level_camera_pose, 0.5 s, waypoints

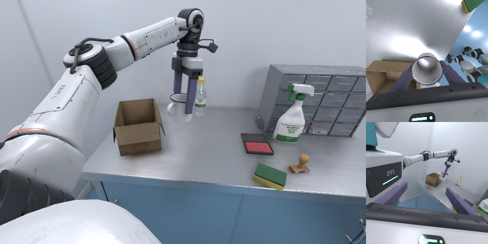R 231 156 8, -69 14 71, 72 -3 70, 128. L -2 259 555, -9 99 -5, 45 0 -89, 85. Camera 1384, 0 51 86, 100 0 0
R558539252431514571572497570128 L499565389491599495545500411085

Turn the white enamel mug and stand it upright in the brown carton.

L486562393494599491586500449074
